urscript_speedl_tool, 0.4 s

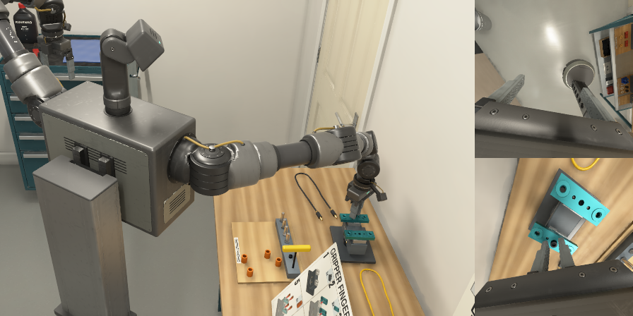R 479 1086 1265, 0 100 0, -70 0 -71, 19. L -576 756 1560, 0 100 0, 87 0 -48, 110. Base. Camera 1201, 4 57 82, 100 -6 0

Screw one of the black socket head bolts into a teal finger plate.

speedl(in_tool([0.000, 0.002, -0.001, 0.00, 0.00, -0.01]), a=5) # right
rq_move(255) # right
speedl(in_tool([0.000, 0.000, 0.000, 0.00, 0.00, 0.00]), a=5) # left
rq_move(0) # left
set_base([0.000, 0.000, 0.000])
